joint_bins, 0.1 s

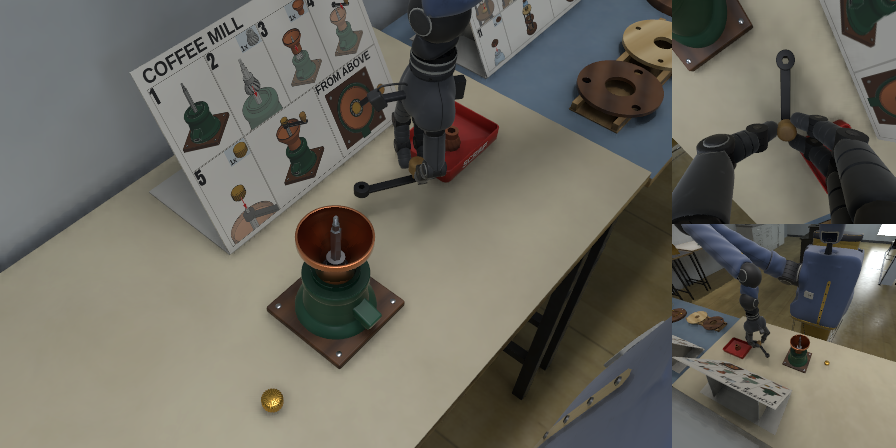R joints 134 41 -123 135 -66 22 -149, 551 -194 98, 0 1 -100, 85 -53 0, 13, tips 0 -18 176, 15 18 178, -15 17 178. Torso joints 494. Camera 103 434 873, 45 -45 -77, -71 -70 0

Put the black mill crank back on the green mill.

132 128 131 127 125 134 127 0 128 128 128 128 128 128 128 128 128 128
